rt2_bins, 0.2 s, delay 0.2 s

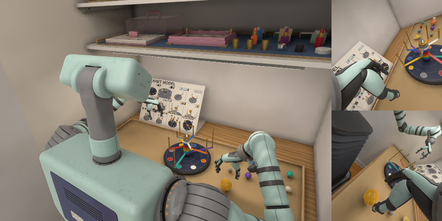R 403 -194 112, 0 0 -100, 4 100 0, 62, tips 12 2 104, 20 77 106, 6 77 105. L 531 235 196, -9 -15 -98, -87 50 0, 32, tips 13 -9 105, 13 -69 105, 5 -36 63. Base. Camera -220 -345 737, 72 50 -48, 54 -84 -6

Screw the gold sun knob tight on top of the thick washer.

0 128 128 117 128 128 128 59 128 128 128 128 128 128 128 128 128 128 128 128 128 128 128 155 128 128 128 128 128 128 128 128 128 128 128 128
